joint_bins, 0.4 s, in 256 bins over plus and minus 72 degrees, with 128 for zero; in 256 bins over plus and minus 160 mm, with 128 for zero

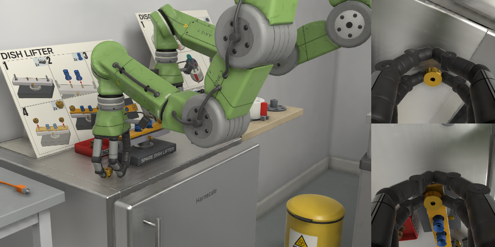R joints -9 -10 62 57 126 139 -31, 503 -132 90, 0 0 -100, -97 24 0, 0, tips 18 -5 145, 18 5 146, -18 17 147, -18 -18 146. L joints -11 9 6 94 125 142 60, 480 120 18, 0 -1 -100, -25 97 -1, 0, tips 18 4 145, 18 -6 146, -18 -17 146, -18 17 146. Torso joints 783. Base. Camera -214 927 422, 51 -82 -27, -85 -53 1

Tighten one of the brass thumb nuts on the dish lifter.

126 129 119 139 122 135 179 0 128 128 128 128 128 128 128 128 128 128 128 128 128 128 128 128 128 128 128 0 128 128 128 128 128 128 128 128 128 128 128 128 128 128 128 128
